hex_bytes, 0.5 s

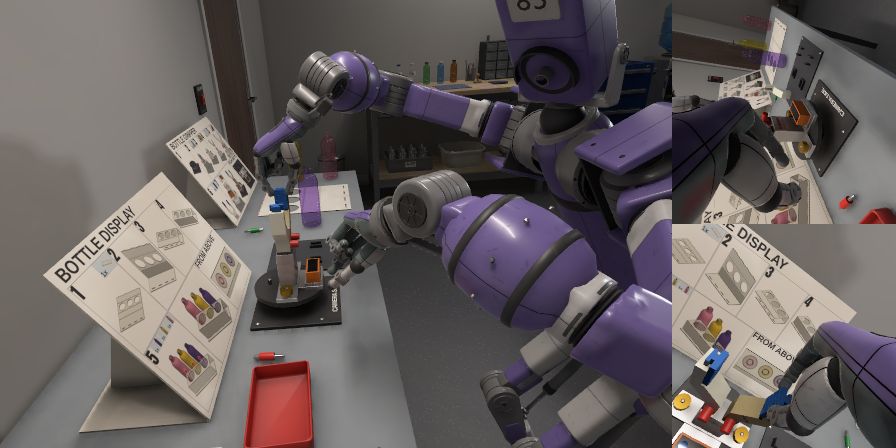R -129 265 767, 0 100 0, -100 0 -3, 9, tips 15 30 124, 15 63 125, 7 44 67, -10 41 58. L -26 336 557, -67 74 0, 3 4 -100, 12, tips 15 -28 125, 15 -65 125, 6 -44 74, -10 -40 66. Base. Camera 1354, -3 41 91, 100 7 0

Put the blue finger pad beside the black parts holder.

77D7C75C2800800800FFF8008008008008008008018017E180080A7EC800800800800800800E0B800800800800800800800800800800800800800800800
